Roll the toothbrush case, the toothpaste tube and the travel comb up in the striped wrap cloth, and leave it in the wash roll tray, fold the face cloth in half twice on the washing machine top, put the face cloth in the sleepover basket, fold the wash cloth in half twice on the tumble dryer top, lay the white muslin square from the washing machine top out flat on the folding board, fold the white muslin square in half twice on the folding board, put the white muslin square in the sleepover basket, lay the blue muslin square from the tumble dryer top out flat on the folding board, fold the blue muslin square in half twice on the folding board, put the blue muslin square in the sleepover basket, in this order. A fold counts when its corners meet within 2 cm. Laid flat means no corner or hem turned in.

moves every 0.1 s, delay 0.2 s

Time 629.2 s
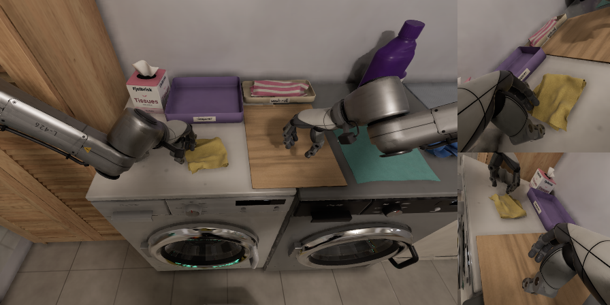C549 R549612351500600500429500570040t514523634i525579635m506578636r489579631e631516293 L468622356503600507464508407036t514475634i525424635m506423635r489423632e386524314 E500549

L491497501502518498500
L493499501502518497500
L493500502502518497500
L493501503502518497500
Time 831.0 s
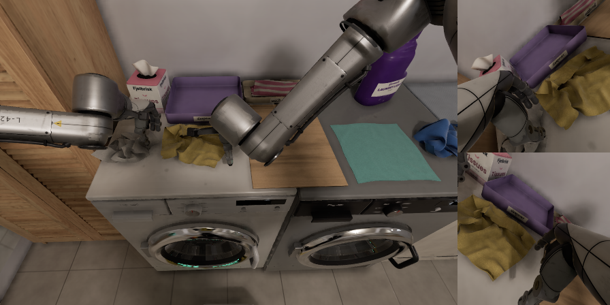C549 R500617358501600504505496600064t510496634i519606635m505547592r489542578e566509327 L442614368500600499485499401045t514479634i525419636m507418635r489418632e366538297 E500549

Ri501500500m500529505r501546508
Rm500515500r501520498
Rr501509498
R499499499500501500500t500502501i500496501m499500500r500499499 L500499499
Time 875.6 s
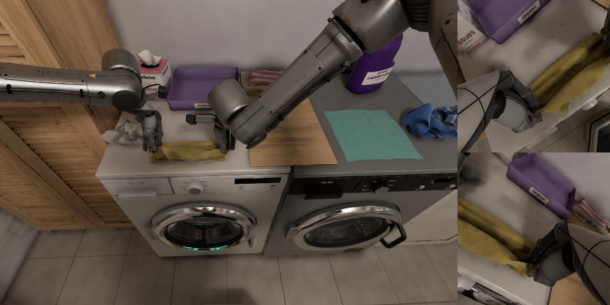C549 R496624362500598482500518598000t518548632i525560635m506559634r489557631e563511328 L445619358500585447500447415000t518454633i525440636m506442634r489446632e377536309 E500549

R501501497t501512495 L501504496502500500500t501484493
R501502497t501512495e497503501 L501505496503500500500t501484493
R501502498t501512495e497503501 L501505496504500500500t501484493
R501501498t501512495e498503501 Lt501484493
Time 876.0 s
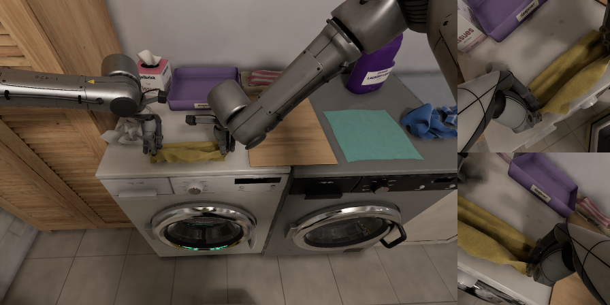C549 R496625361500598480500520598000t518548632i525560635m506559634r489557631e562511328 L445621357500586449500449414000t518454633i525440636m506442634r489446632e376537308 E500549

Rt501512495e499503501 L501501499t501484493
Rt501512495 Lt501484493
Rt501512495 L501499499t501484493
Rt501512495 Lt501484493
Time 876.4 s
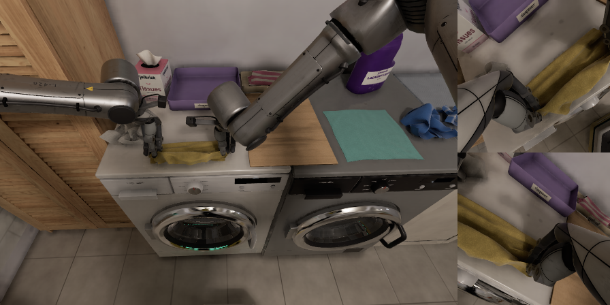C549 R496626361500598480500520598000t518548632i525560635m506559634r489557631e562512328 L445623357500587451500451413000t518454633i525440636m506442634r489446632e375538307 E500549

Rt501512495 Lt501484493
Rt501512495 Lt501484493
Rt501512495 Lt501484493
Rt501512495 Lt501484493
Rt501512495 Lt501484493
R501500499501500500500t501512495 L501501500503500501500t501484493
R500501499502500500500t501512495 L501503500505500501500t501484493e501501501
R500502499503500500500t501512495 L500504501506500500500t501484493
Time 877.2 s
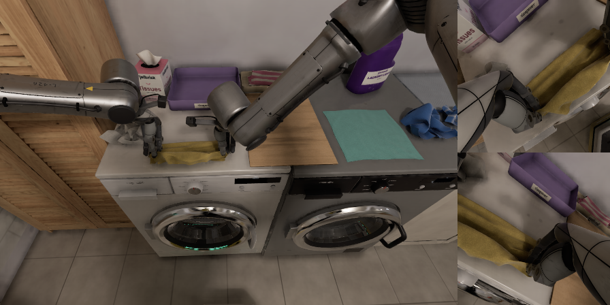C549 R496626361500598480500520598000t518548632i525560635m506559634r489557631e562512328 L445623357500588452500452412000t518454633i525440635m506442634r489446632e375538307 E500549

R501502500503500501500t501512495 L500503502507500500500t501484494
R501502500503500501500t501512495 L500504502508500500500t501484494
R501501500503500500500t501512495 L501503502508500500500t501484493
R500501499503500500500t501512495 L501503503508500500500t501484493
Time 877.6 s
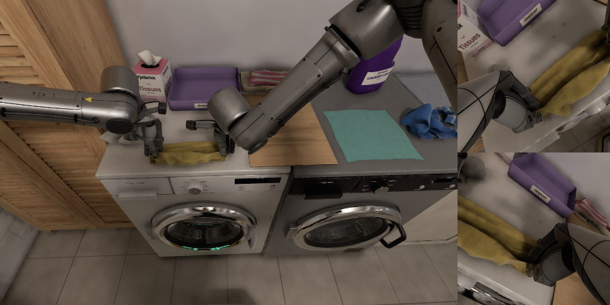C549 R496627361500599484500516599000t518548632i525560635m506559634r489557631e563513329 L445625358500592460500460408000t518454633i525440636m506442634r489446632e374539306 E500549

R500501499503500500500t501512495 L501503503508500500500t501484493
R500501499504500500500t501512495 L501503502508500500500t501484493
R501501500504500500500t501512495 L501502502508500500500t501484493
R501501500503500500500t501512495 L500502501508500500500t501484493
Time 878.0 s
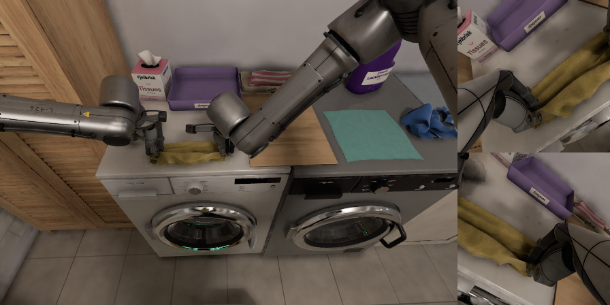C549 R496628361500599488500512599000t518548632i525560635m506559634r489557631e563515329 L445627360500596471500471404000t518454633i525440636m506442634r489446632e373542305 E500549

R501502499503500500500t501512495 L501502500508500500500t501484493
R501502499504500500500t501512495 L501502500509500500500t501485493
R501501500504500501500t501512495 L501502501509500500500t501485493
R501501500503500501500t501512495e498504501 L501502501509500500500t501484494
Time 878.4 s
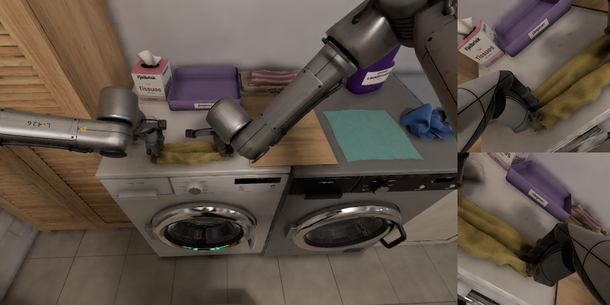C549 R496629362500600493500507600000t518548632i525560635m506559634r489557631e563517330 L445628361499598482500482402000t518454633i525440636m506442634r489446632e371545303 E500549

R501501499503500500500t501512495 L501501500509500500500t501484494
Rt501512495 L501501500506500500500t501484494
R501500499501500500500t501512495 Lt501485493
Rt501512495 L501499499t501485493
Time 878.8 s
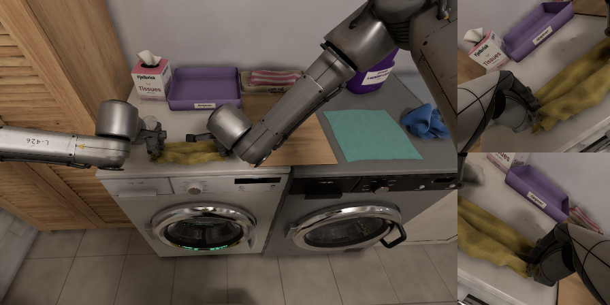C549 R496629362500600498500502600000t518548632i525560635m506559634r489557631e562518330 L445629363499600495500495400000t518454633i525440636m506442634r489446632e369550301 E500549

Rt501512495 Lt501485493
Rt501512495 Lt501484494
R500499499502500500500t501512495 L501499499503500500500t501484494e500500500
R500499499505500500500t501512495 L501500499505500499500t501484494
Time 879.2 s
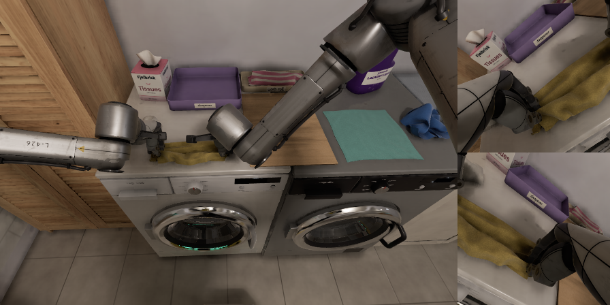C549 R496629362500600499500501600000t518548632i525560635m506559634r489557631e562519330 L445629363499600496500496400000t518454633i525440636m506442634r489446632e368550301 E500549

R500500500506500500500t501512495 L501500499507500499500t501485493
R500500500506500500500t501512495 L501500499507499500500t501485493
R500500500506500500500t501512495 L501500499507499500500t501485493
R500500500506501500500t501512495e502513503 L502500499507500500500t501485494
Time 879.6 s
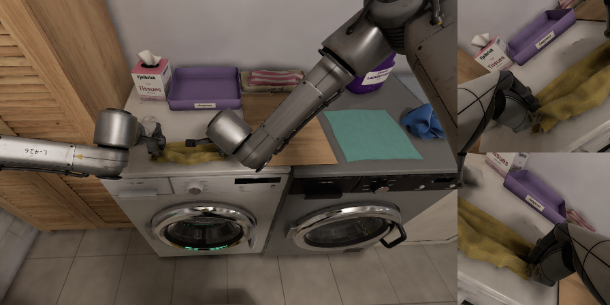C549 R496629363500600505500495600000t518548632i525560635m506559634r489557631e562520331 L445629363500600503500503400000t518454633i525440636m506442634r489446632e368552300 E500549

R499500500506500501500t501512495 L501500499507500500500t501484494
R500499499506500501500t501512495e505516503 L501500499506500500500t501485494
R501499499505500500500t501512495 L501499500505500500500t501485494
R501500499t501512495 Lt501485494
